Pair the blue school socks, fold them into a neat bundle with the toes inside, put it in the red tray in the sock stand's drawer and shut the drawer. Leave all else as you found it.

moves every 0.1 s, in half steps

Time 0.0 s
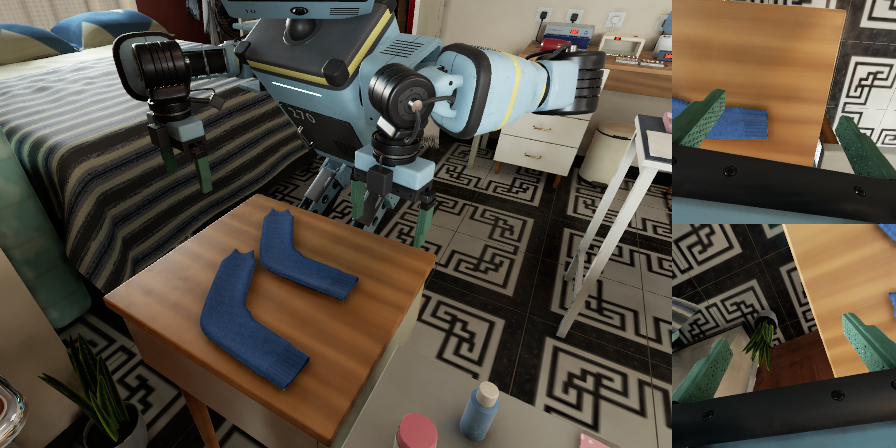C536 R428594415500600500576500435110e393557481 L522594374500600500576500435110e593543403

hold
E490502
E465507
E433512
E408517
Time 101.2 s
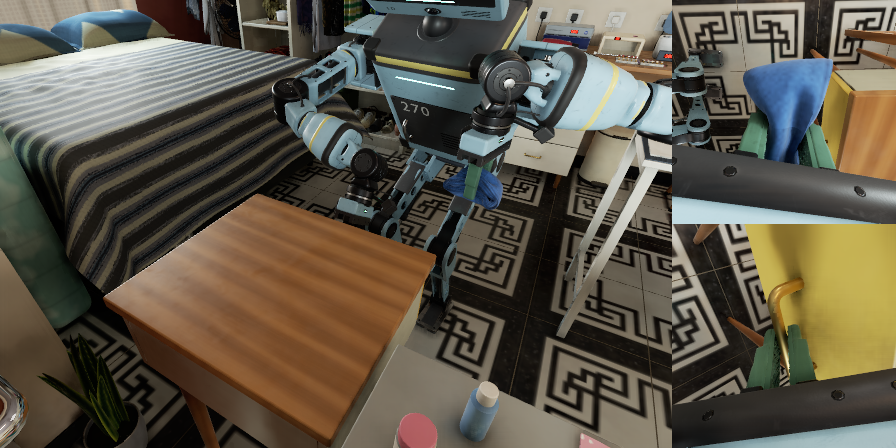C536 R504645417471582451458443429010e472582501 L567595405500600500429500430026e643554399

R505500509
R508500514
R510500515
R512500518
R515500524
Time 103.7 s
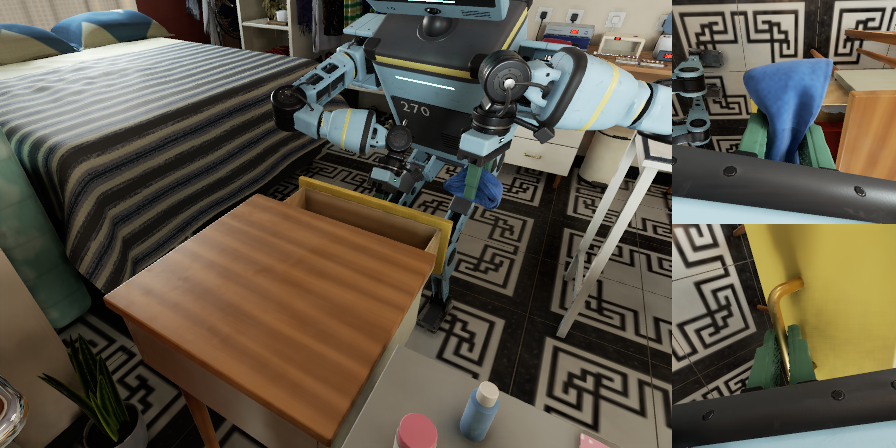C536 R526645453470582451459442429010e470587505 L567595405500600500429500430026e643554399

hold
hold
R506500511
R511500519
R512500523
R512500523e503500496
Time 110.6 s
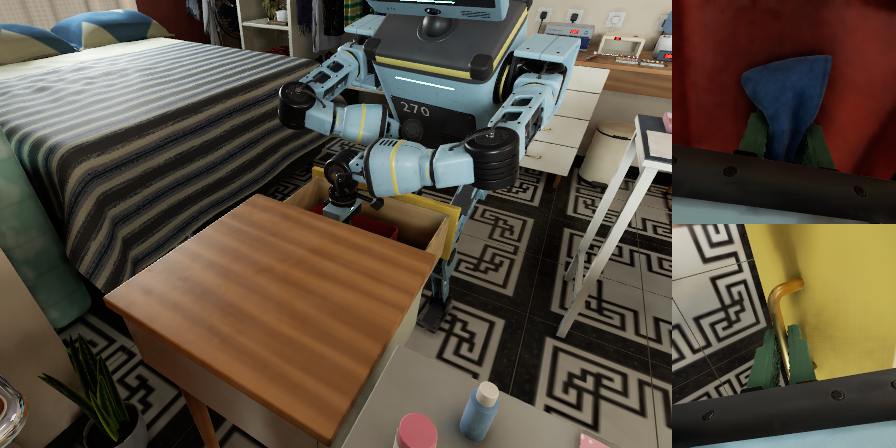C536 R535645467470582451459443429010e475584499 L505654440500600500448500414026e575579413

L502510499
hold
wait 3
L501504497500498500508
L501498497500498500518
L499496498
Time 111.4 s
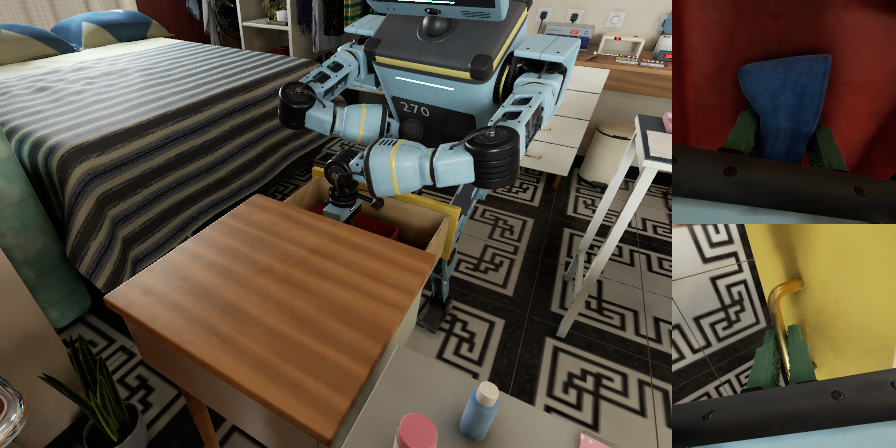C536 R535645467470582451459443429010e475584499 L506654439500600500449500414044e575579413

L500494500500500500512
L500494500
L500494500500500500509
hold
L500496500500500500510
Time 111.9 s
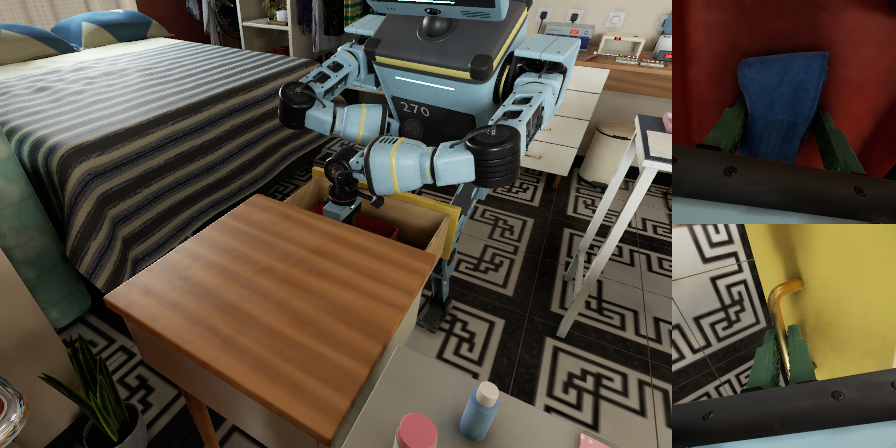C536 R535645467470582451459443429010e475584499 L506653439500600500449500414069e575579412

hold
L500496500500500500509
hold
L500498500500500500509
hold
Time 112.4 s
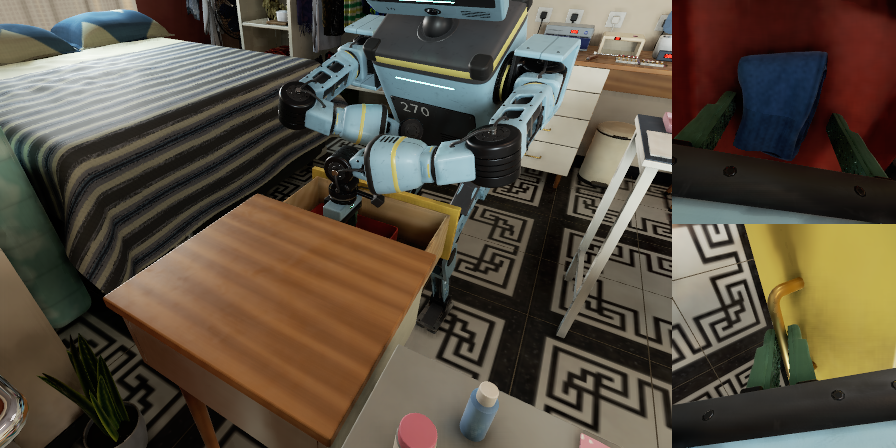C536 R535645467470582451459443429010e475584499 L506652439500600500449500414090e575578412

L500500500500500500510
hold
hold
hold
L501482502
L501464502
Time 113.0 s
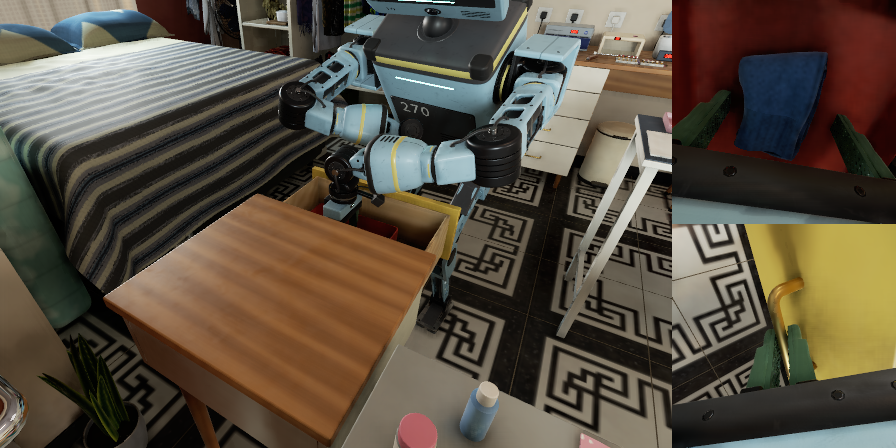C536 R535645467470582451459443429010e475584499 L506650439500600500449500414100e575578412

L498454501
L499454498
L500454500
L500452500e501468497
L498450501
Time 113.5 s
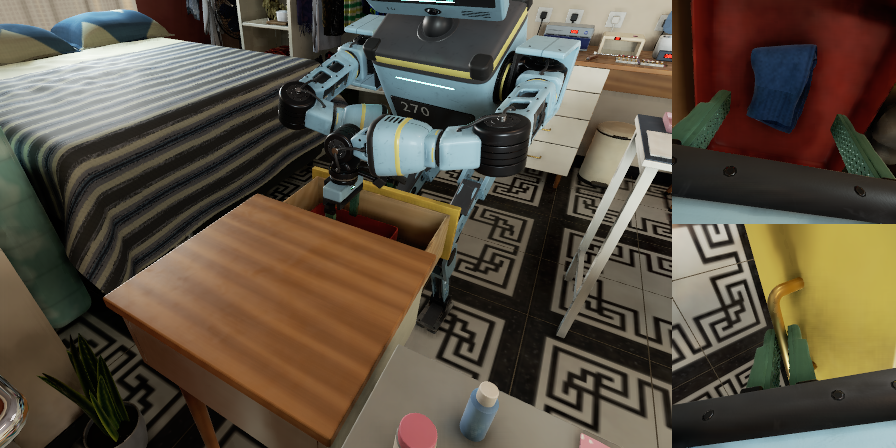C536 R535645467470582451459443429010e475583499 L506638440500600500449500414100e576571411

L500450500
L504448498
L504442495
L509438495
L512438493e513462491
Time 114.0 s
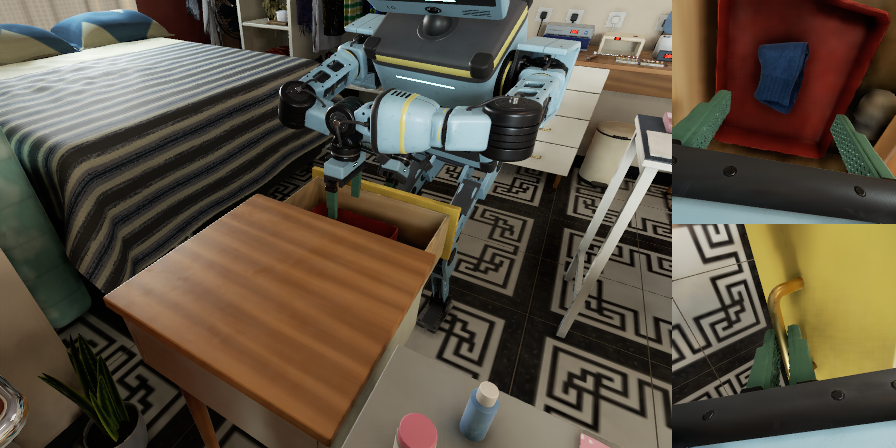C536 R535645467470582451459443429010e475583499 L507622439500600500449500414100e578563409

L516442491
L518450488
L522458486
L527468483
L533470482
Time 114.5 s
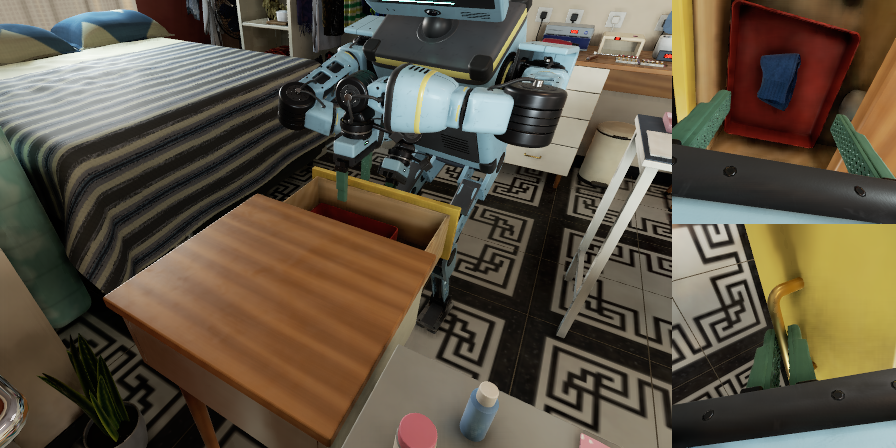C536 R535645467471582451458443429010e475584499 L513610435500600500449500414100e584556406

L538470477
L545472473
L551474472e553484480
L558476468e562484480
L563478466e567488481
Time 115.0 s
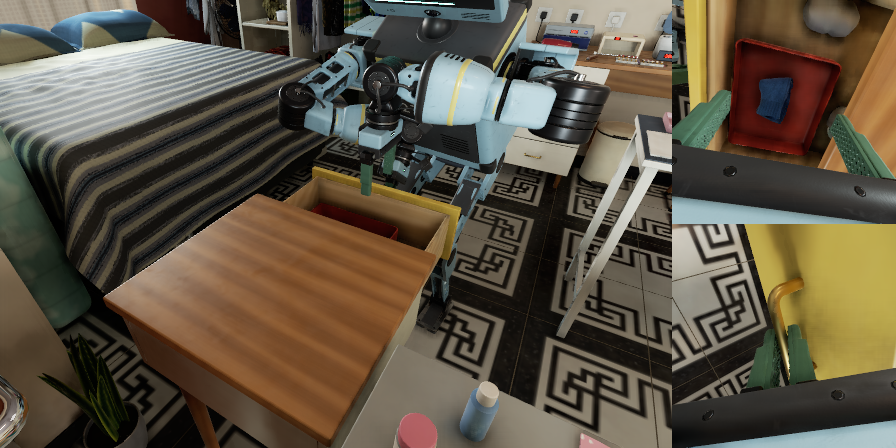C536 R535645467471582451458443429010e475584499 L525602428500600500449500414100e597552401

L566482462
L569488460
L576494456
L575494457
L548496471
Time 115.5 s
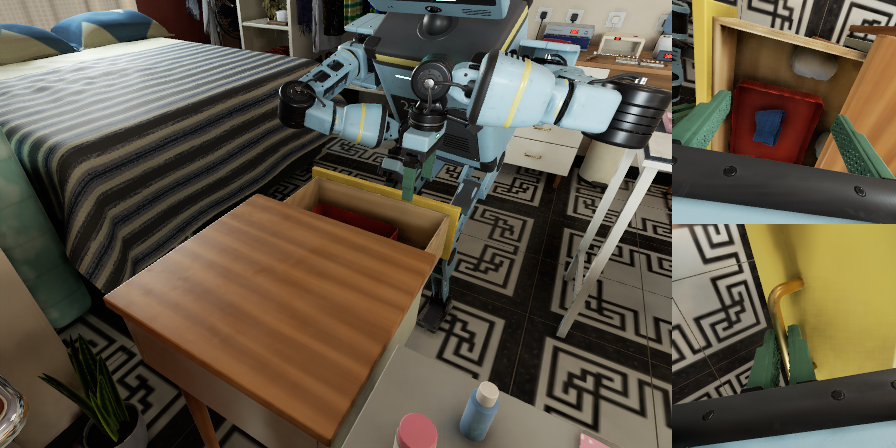C536 R535645467471582451458443429010e475583499 L545599417500600500449500414100e619553397

hold
L500502500
hold
L500500500
R495500496
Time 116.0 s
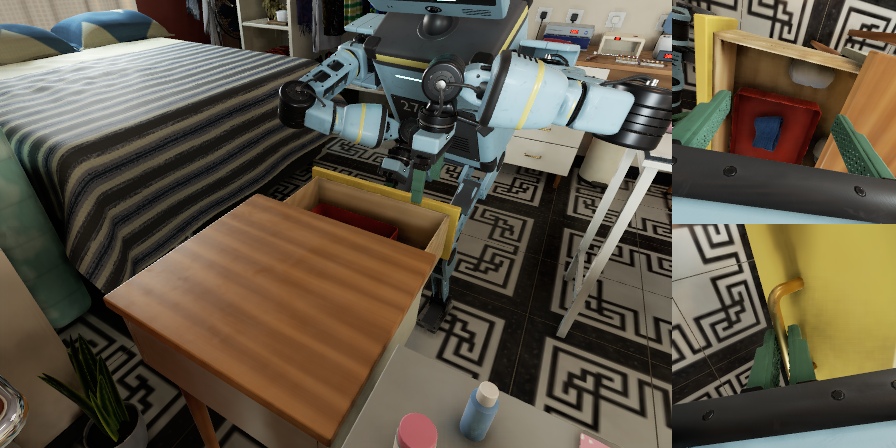C536 R535645467471582451458443429010e475583499 L547599416500600500449500414100e621553397

R493500492
R491500487
R489500483
R487500480
R485500476
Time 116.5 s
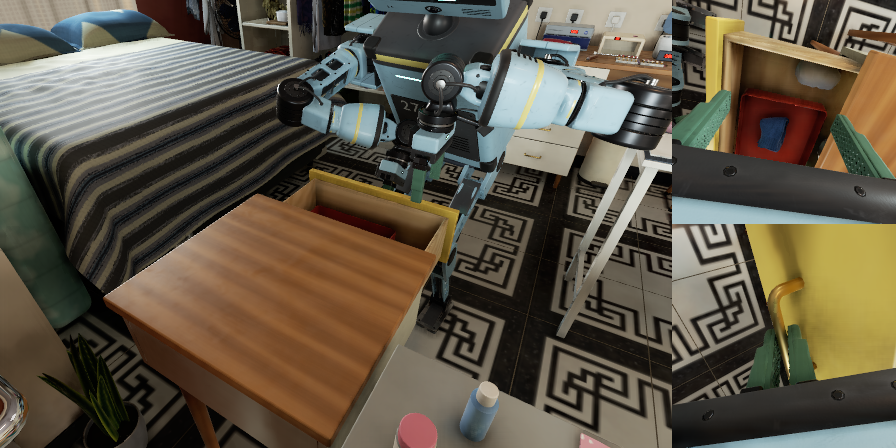C536 R532645464471582451459443429010e474582500 L547599416500600500449500414100e621553397

R482500471
R480500468
R479500466
R477500462
R473498460
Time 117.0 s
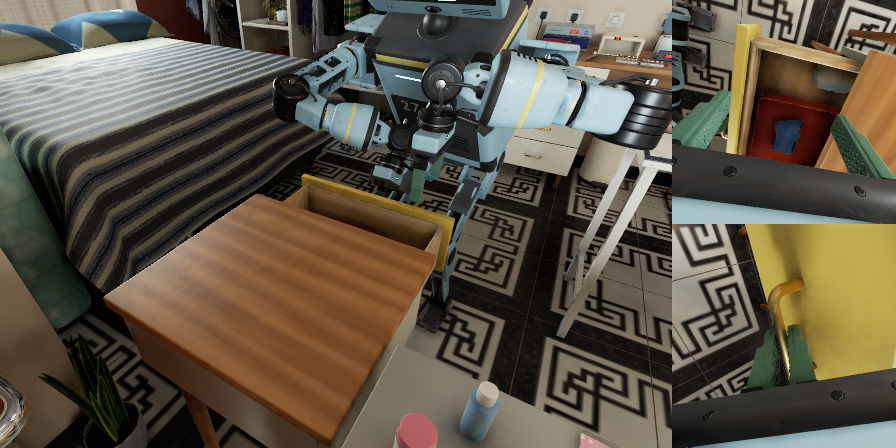C536 R527645455471582451458443429010e472579501 L547599416500600500449500414100e621553397

R473498458
R472498456
R473498455
R472498454
R473498455
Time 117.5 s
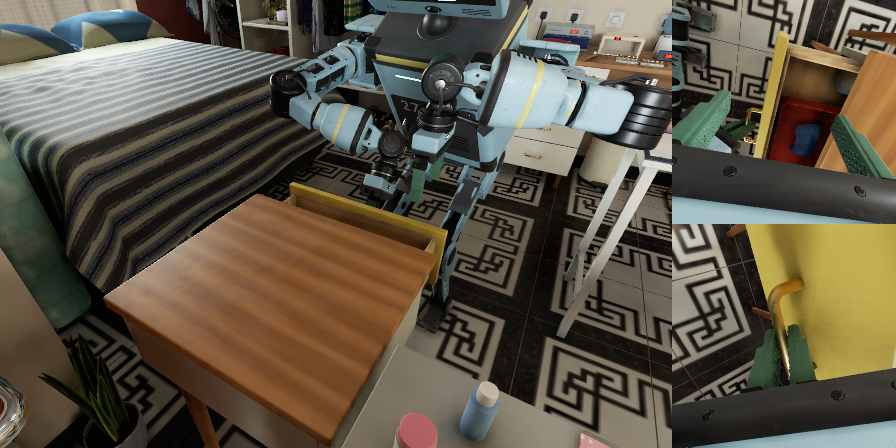C536 R520645443471582451458443429010e470577502 L547599416500600500449500414100e621553397

R473498455
R473500455
R474500457e500490496
R475498459 Le504494500
R475500459
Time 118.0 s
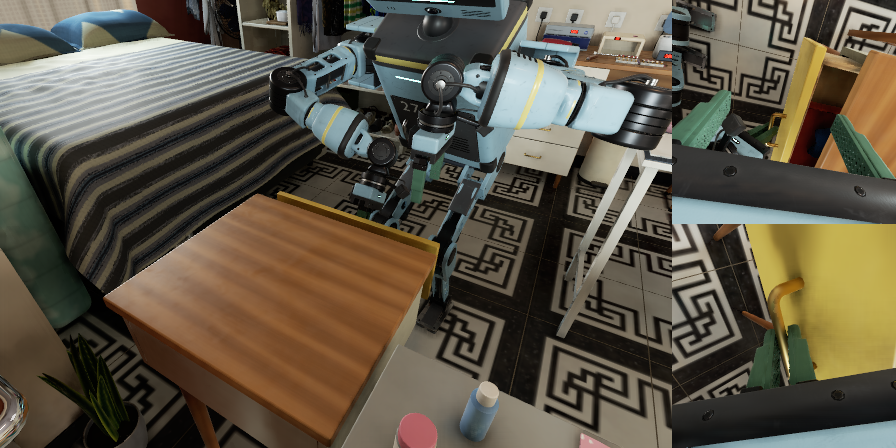C536 R513645432471582451458443429010e470575502 L547599416500600500449500414100e621553397

R477500462
R479500466
R481500469
R483500473
R484500475
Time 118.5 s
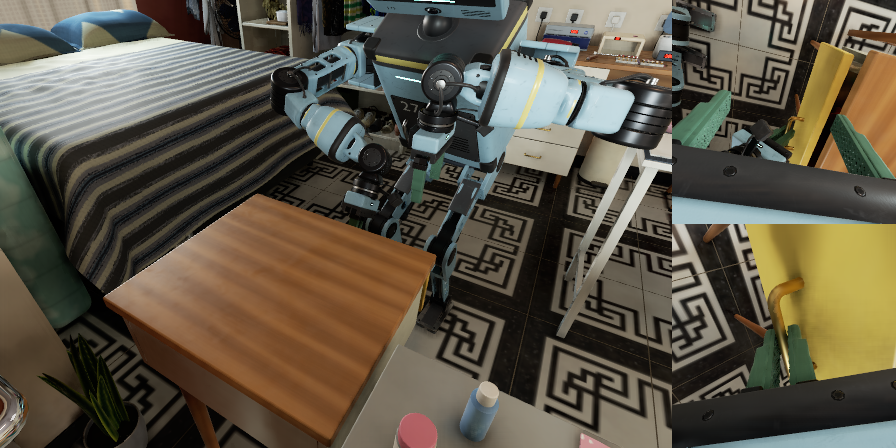C536 R509645424471582451458443429010e471575501 L547599416500600500449500414100e621553397

R486500478
R488500482
R489500483
R491500484
R491500484
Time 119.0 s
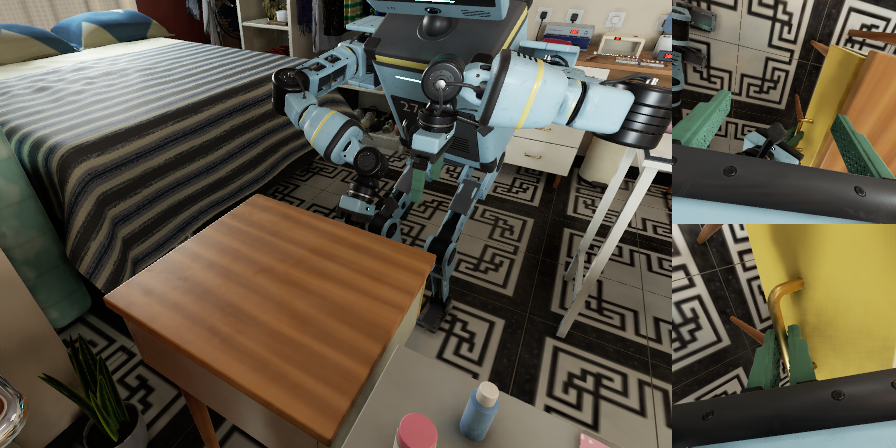C536 R505645419471582451458443429010e472575500 L547599416500600500449500414100e621553397

R492500486
R492500489
R494500489
hold
R498500496
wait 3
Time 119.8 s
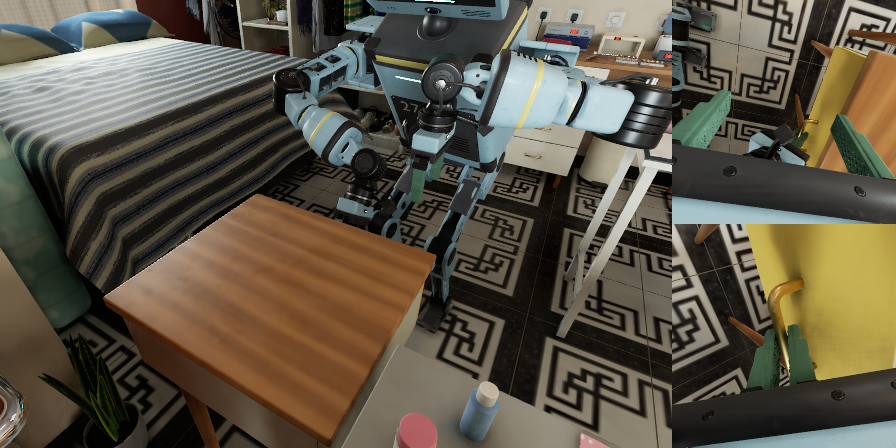C536 R504645417471582451458443429010e472575499 L547599416500600500449500414100e621553397

R498500496497502499514
R499500498497502499512
R500498500
R503496505500500500500
R504492507
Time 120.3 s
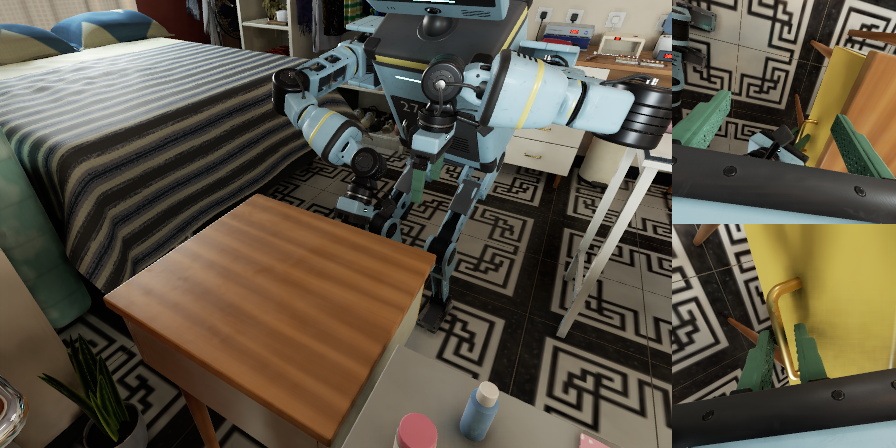C536 R504644417471582451458443430022e472575499 L547599416500600500449500414100e621553397

R506490506
R507488508
R506482511
R507476512500500500505
R509472516
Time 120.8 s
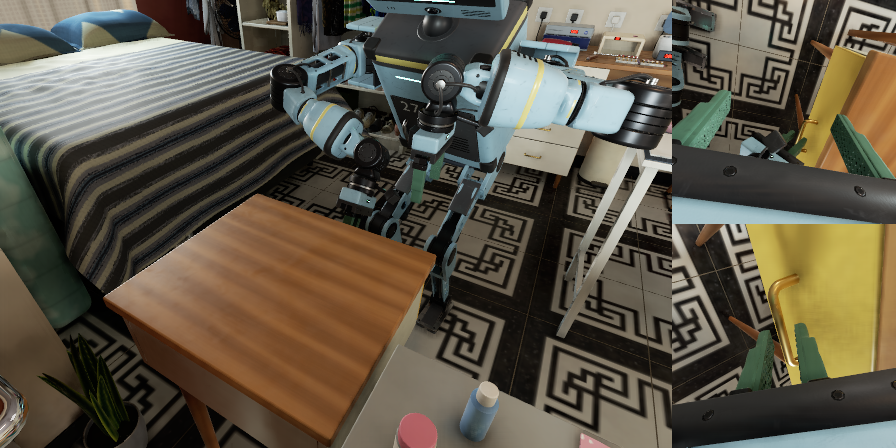C536 R506639420471582450458442430027e471573500 L547599416500600500449500414100e621553397

R511472519
R511470519502500499510e495474503
R510472522506494499500
R507474526510486497512
R503476530511484496500
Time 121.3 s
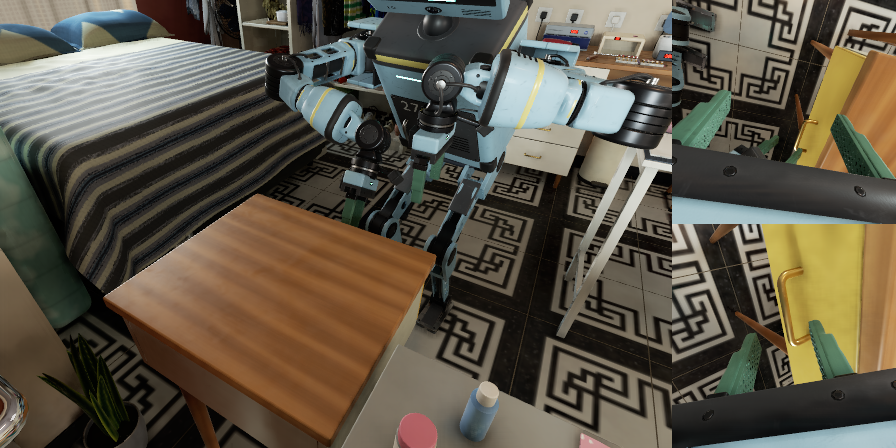C536 R508632426475585453462447425049e468566503 L547599416500600500449500414100e621553397

R499474535513484495512
R494472540514482497500
R490474544513482495512
R486474549513484495500
R481474553513484495512
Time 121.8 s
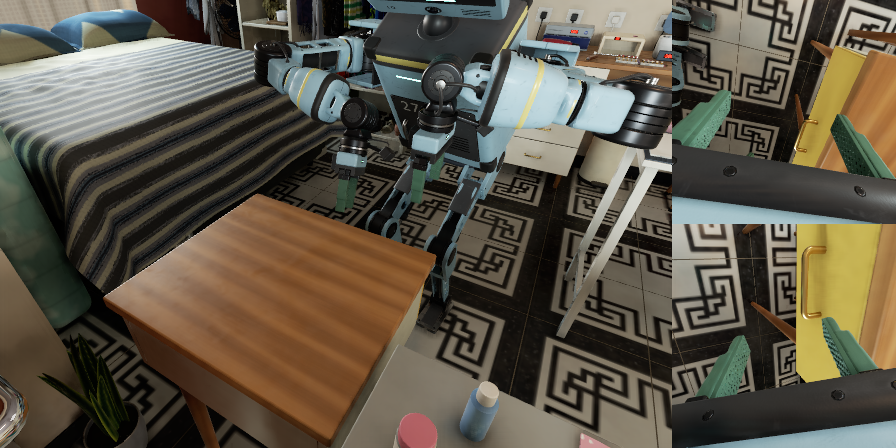C536 R506625437485590460472457414073e460560511 L547599416500600500449500414100e621553397

R479472557514484497500
R475472564514484497512
R472472565513484495500
R468472570513484495512e468476570
R464472572513484495500e469476576
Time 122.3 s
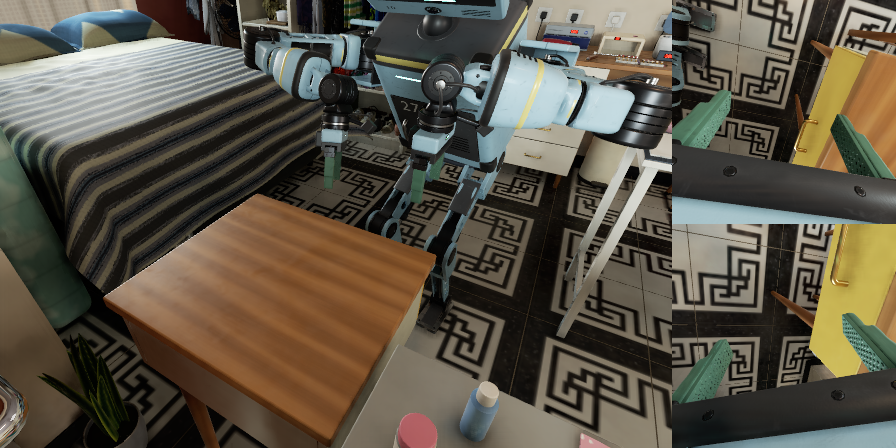C536 R499617454494595469484468406109e451554528 L547599416500600500449500414100e621553397

R465474569511484496500
R478484544508490498500
R494494515
R500500500
hold
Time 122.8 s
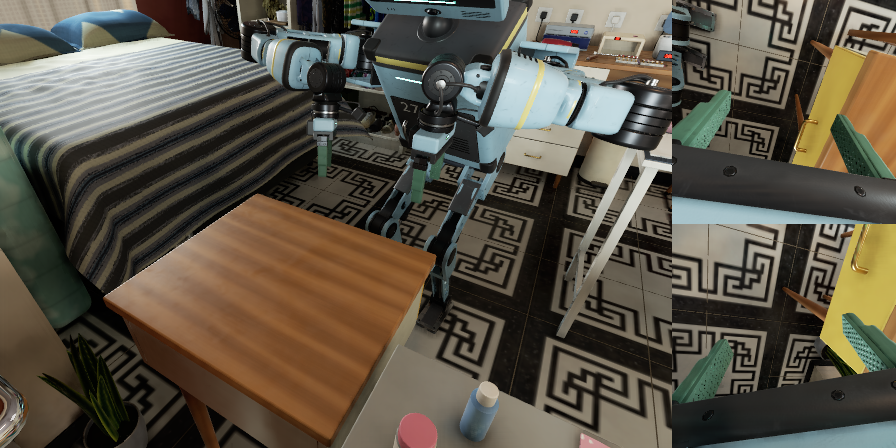C536 R495614464498597474491474404109e447552538 L547599416500600500449500414100e621553397

hold
hold
hold
hold
hold
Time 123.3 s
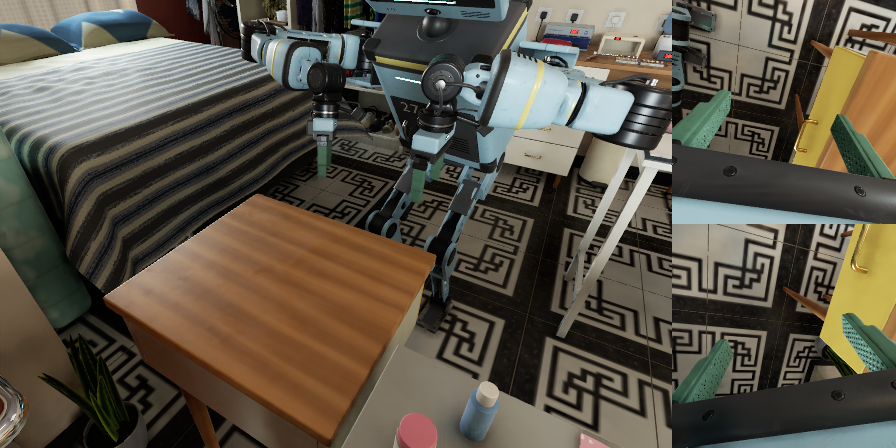C536 R494614464498597474491474404109e448552538 L547599416500600500449500414100e621553397

hold
hold
hold
hold
hold
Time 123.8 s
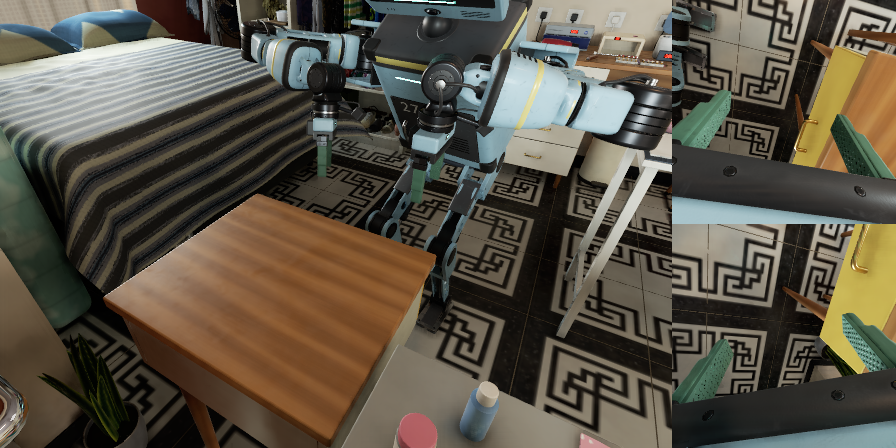C536 R494614464498597474491474404109e448552538 L547599416500600500449500414100e621553397

done
